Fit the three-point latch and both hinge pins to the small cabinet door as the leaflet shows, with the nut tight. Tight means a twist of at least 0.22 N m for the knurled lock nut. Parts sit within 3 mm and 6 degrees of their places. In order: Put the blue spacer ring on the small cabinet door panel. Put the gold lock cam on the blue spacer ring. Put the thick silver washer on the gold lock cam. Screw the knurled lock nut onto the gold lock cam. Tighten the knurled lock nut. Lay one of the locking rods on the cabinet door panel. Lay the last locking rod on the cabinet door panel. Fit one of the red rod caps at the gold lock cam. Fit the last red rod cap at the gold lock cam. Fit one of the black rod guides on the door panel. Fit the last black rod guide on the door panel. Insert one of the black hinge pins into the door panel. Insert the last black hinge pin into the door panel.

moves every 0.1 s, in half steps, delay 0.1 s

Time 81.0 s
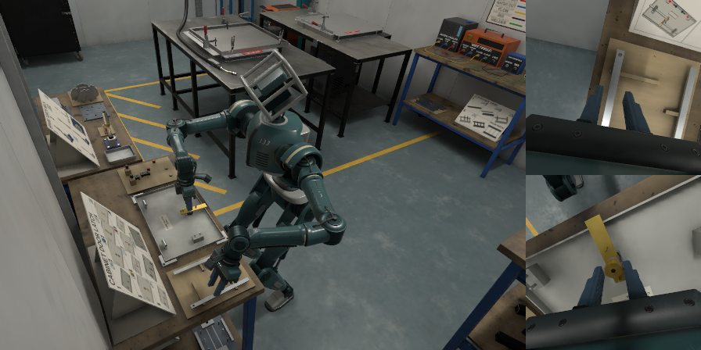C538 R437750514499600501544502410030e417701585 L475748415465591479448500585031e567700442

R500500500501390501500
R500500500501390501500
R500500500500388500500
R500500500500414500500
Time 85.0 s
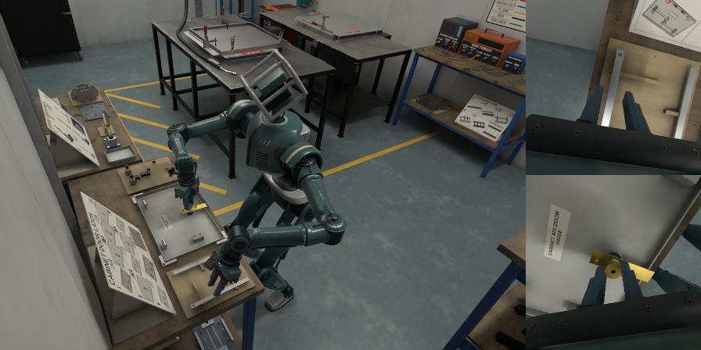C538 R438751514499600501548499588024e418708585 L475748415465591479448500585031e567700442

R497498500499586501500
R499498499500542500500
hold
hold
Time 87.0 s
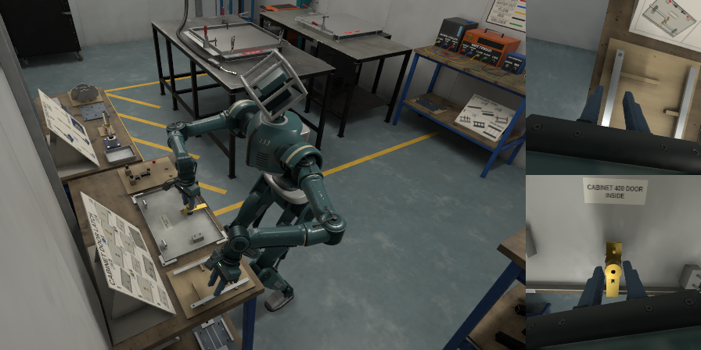C538 R437750514499600501422498562030e418705585 L475748415465591479448500585031e567700442

R500500500500390500500
R500500500501390499500
R500500500501390499500
R500500500500390500500
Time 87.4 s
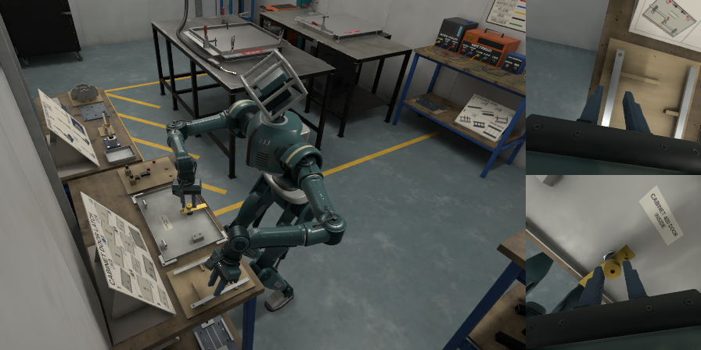C538 R437750514499600501401499484030e417704585 L475748415465591479448500585031e567700442

R500500500500390500500
R499500501500390500500
R500500500500390500500
R500500500500390500500
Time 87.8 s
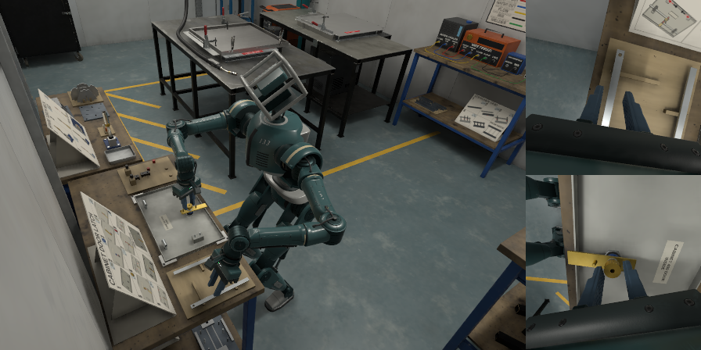C538 R437750514499600501446500416030e417703585 L475748415465591479448500585031e567700442

R500500500501390501500
R500500500501390501500
R500500500501390499500
R500500500501390499500
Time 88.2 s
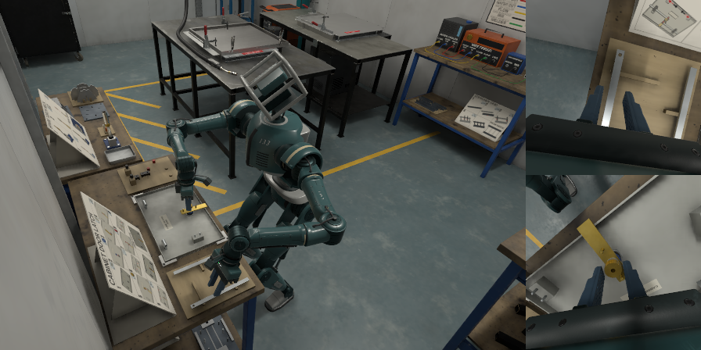C538 R437750514498600501525501403030e417702585 L475748415465591479448500585031e567700442

R500500500500390500500
R500500500500390500500
R500500500501390501500
R500500500501390501500
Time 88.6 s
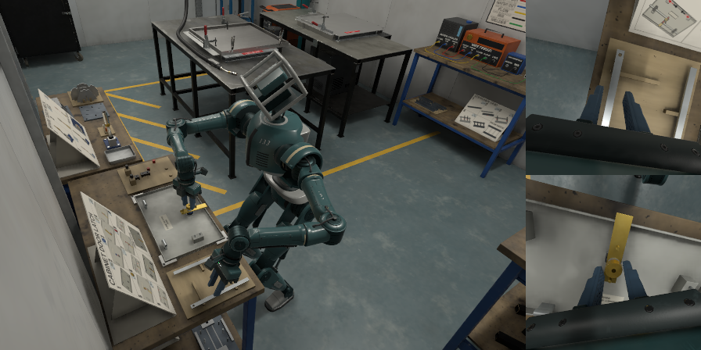C538 R437750514499600501588501453030e417701585 L475748415465591479448500585031e567700442

R500500500501398499500
R500500500501436499500
hold
hold
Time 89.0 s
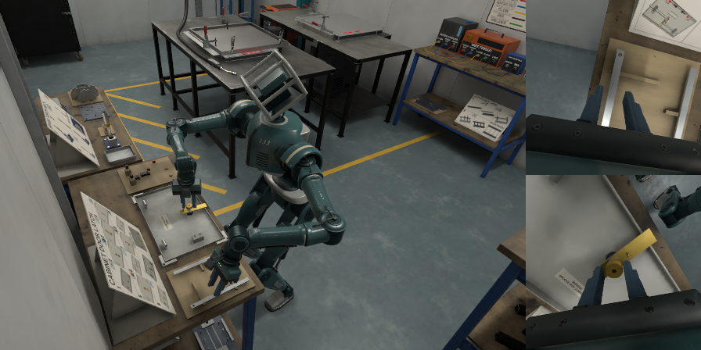C538 R437750514499600501599501511030e417700585 L475748415465591479448500585031e567700442

hold
R500500500500500500470
hold
hold
hold
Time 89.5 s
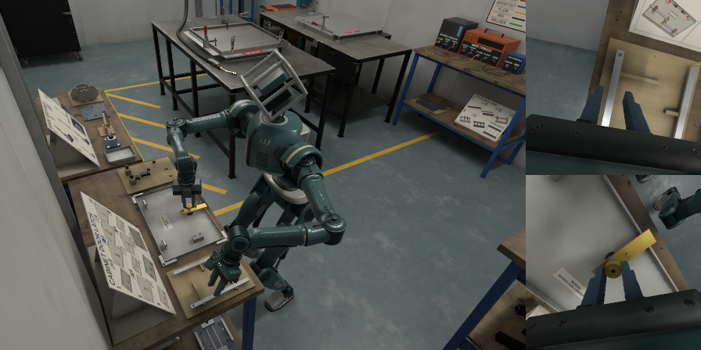C538 R438750514499600502599501512024e417700585 L475748415465591479448500585031e567700442

R497500500499526501500
R497500500499570501500
R497500500500600500500
R497500500500610500500
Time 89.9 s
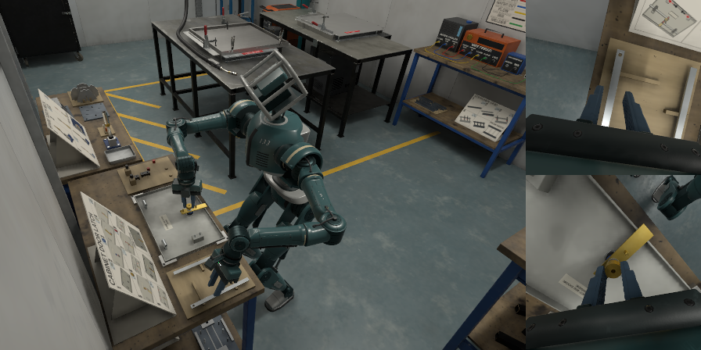C538 R438750514499600501599501488023e417701585 L475748415465591479448500585031e567700442

R497500500499612501500
R497500500499612501500
R497500500500610500500
R497498500500610500500
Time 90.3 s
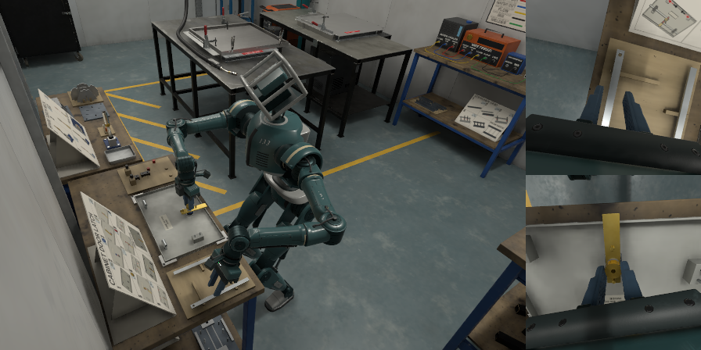C538 R438750514499600501558502419023e417701585 L475748415465591479448500585031e567700442

R497498500499612501500
R497498500499612501500
R499498499499612501500
R499498499499612501500
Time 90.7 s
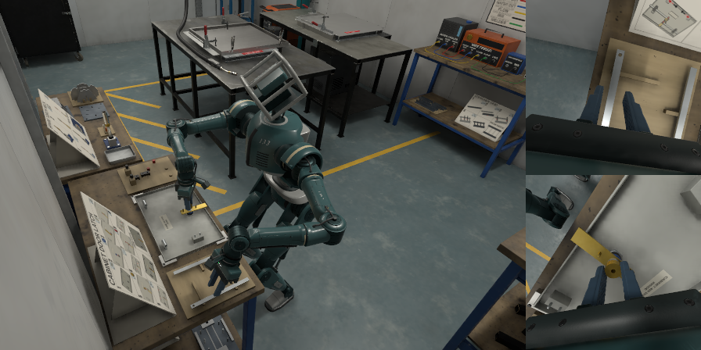C538 R438750514499600501480501402023e417702585 L475748415465591479448500585031e567700442

R499498499499612501500
R499498499499612501500
R499498499499612501500
R499498499499612501500
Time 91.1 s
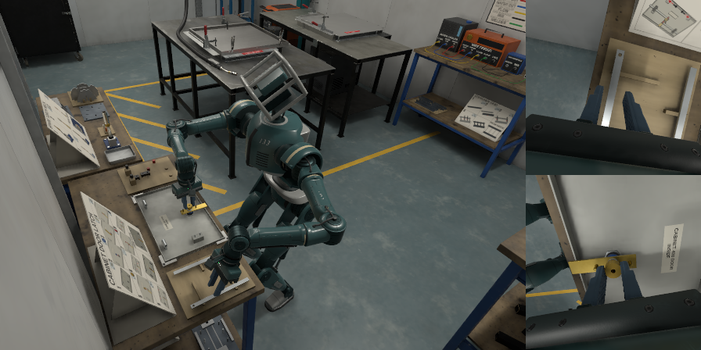C538 R438751514499600502414500449023e417703585 L475748415465591479448500585031e567700442

R499498499499610501500
R499498499499610501500e501512499
R497498500499612501500
R497498500499612501500
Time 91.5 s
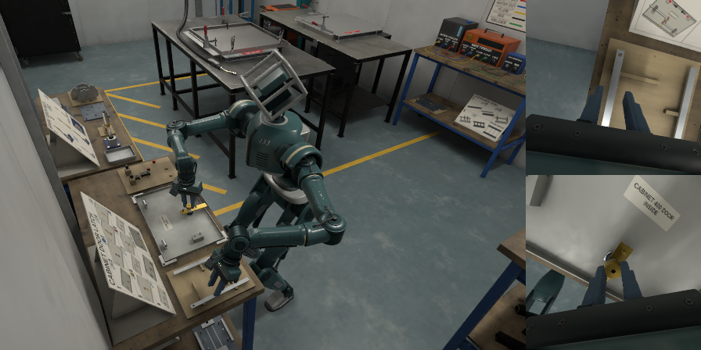C538 R438751514499600501405499530023e417704585 L475748415465591479448500585031e567700442

R497498500500610500500
R497498500500610500500
R497498500499610501500
R497498500499610501500
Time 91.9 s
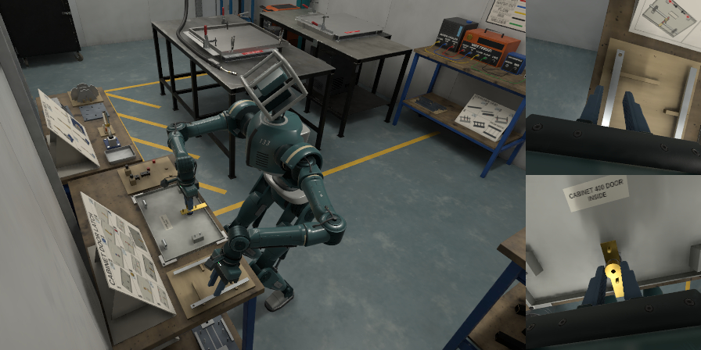C538 R438751514499600502458498591022e418706585 L475748414465591479448500585031e567700442

R497498500499610501500
R497498500499612501500
R497498500499612501500
R497498500499610501500
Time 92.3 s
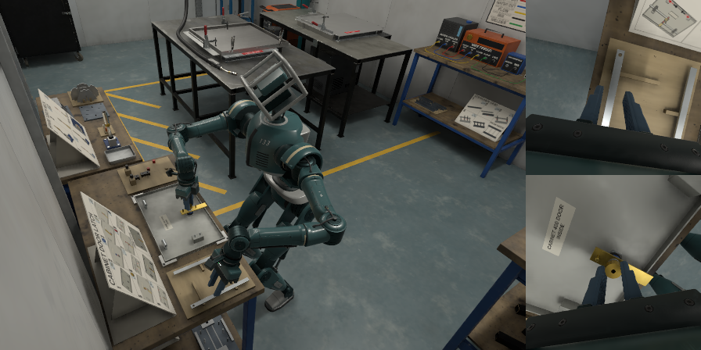C538 R438751514499600501539499592022e418708585 L475748414465591479448500585031e567700442

R497496500499584501500
R497496500499542501500
hold
hold
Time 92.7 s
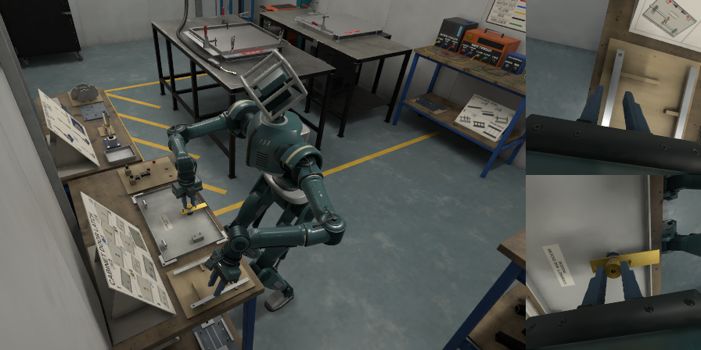C538 R438751514499600501584500555022e418709585 L475748414465591479448500585031e567700442

R497496500501500501510
R497496500501500501508
R499498499500498500500
hold
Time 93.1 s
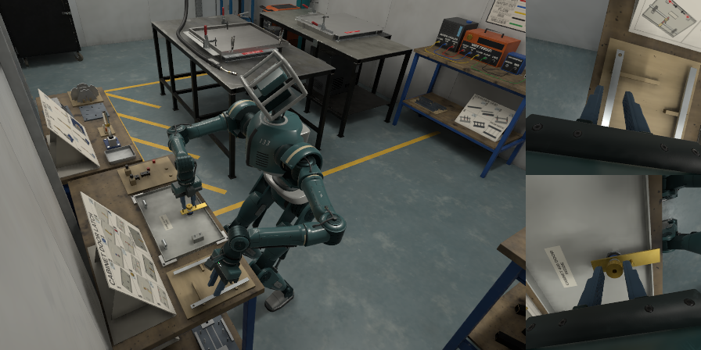C538 R437750514499600502585500553030e418709584 L475748415465591479448500585031e567700442

R501502499500492500500
R503500500500454500500
R501500501500412500500
R499500501500394500500
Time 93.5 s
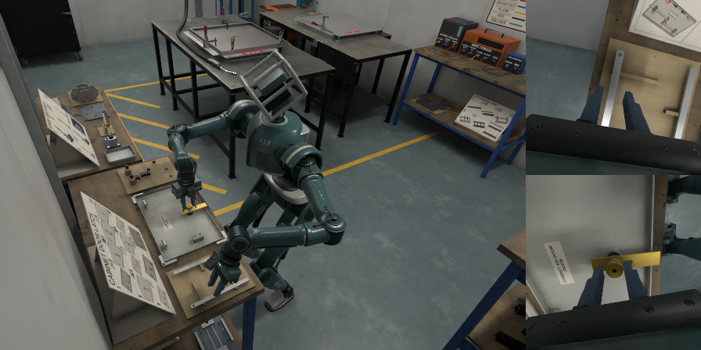C538 R437750514499600501575500566030e418708584 L475748415465591479448500585031e567700442

R500500500500390500500
R500500500500390500500
R500500500500390500500
R500500500500390500500
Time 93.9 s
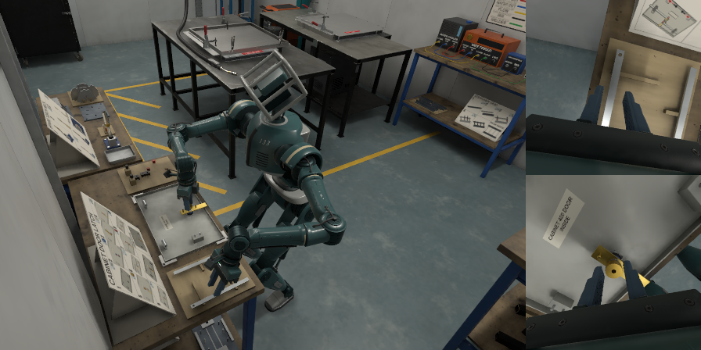C538 R437750514499600501504499600030e418707585 L475748415465591479448500585031e567700442

R500500500501390501500
R500500500501390501500
R500500500500390500500
R500500500501392499500
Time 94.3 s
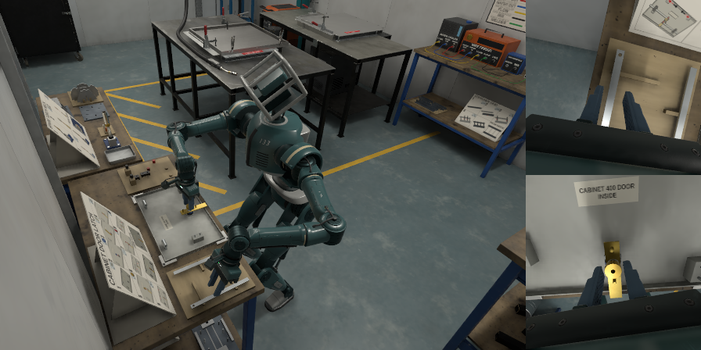C538 R437750514498600501429498570030e418705585 L475748415465591479448500585031e567700442

R500500500501390499500
R500500500500390500500
R500500500500390500500
R500500500500390500500
